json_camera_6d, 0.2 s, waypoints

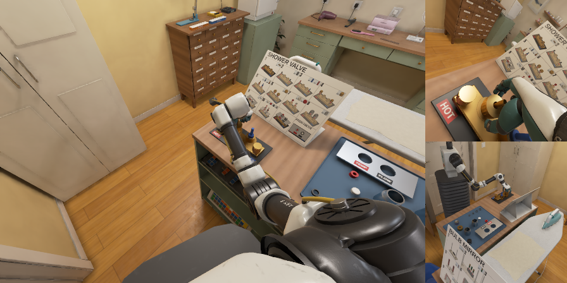R 114 -78 810, 0 64 77, 39 -71 59, 61, tips 15 9 124, 24 85 125, 6 85 126, -10 40 66, -22 40 59. Base. Head -25 50. Camera 643, 0 -63 -77
{"arm": {"position": [0.114, -0.078, 0.810], "rotation": [-0.919, -0.306, 0.248, 0.394, -0.707, 0.588], "gripper": 0.061, "thumb": [0.015, 0.009, 0.124], "index": [0.024, 0.085, 0.125], "middle": [0.006, 0.085, 0.126], "ring": [-0.010, 0.040, 0.066], "little": [-0.022, 0.040, 0.059]}, "base": [0.000, 0.000, 0.000], "head": [-0.437, 0.873]}

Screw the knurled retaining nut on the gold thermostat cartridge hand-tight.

{"arm": {"position": [0.114, -0.078, 0.810], "rotation": [-0.994, 0.082, -0.075, -0.111, -0.764, 0.636], "gripper": 0.061, "thumb": [0.015, 0.009, 0.124], "index": [0.024, 0.085, 0.125], "middle": [0.006, 0.085, 0.125], "ring": [-0.010, 0.040, 0.065], "little": [-0.021, 0.039, 0.060]}, "base": [0.000, 0.000, 0.000], "head": [-0.435, 0.873]}
